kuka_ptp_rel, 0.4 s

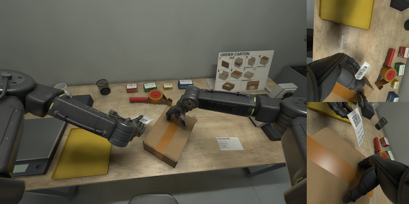R joints 76 42 -97 104 71 -59 13, 473 -117 1013, -19 -26 -95, 58 75 -32, 81, tips 13 -11 103, 17 88 105, 3 88 106, -10 90 102, -24 88 86. L joints 93 33 -124 133 30 -70 -96, 444 61 1075, 84 -44 -31, 17 -33 93, 26, tips 12 -20 104, 17 -59 105, 4 -59 105, -11 -59 102, -23 -61 92. Torso joints 891. Base. Head 0 49. Camera 131 -1 1558, 66 0 -75, 0 -100 0

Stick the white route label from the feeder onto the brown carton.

R: SET_middle({middle_x 0.0, middle_y 1.1, middle_z -0.9})
L: GRIP(25.8)
L: SET_index({index_x 1.0, index_y -0.3, index_z -0.2})
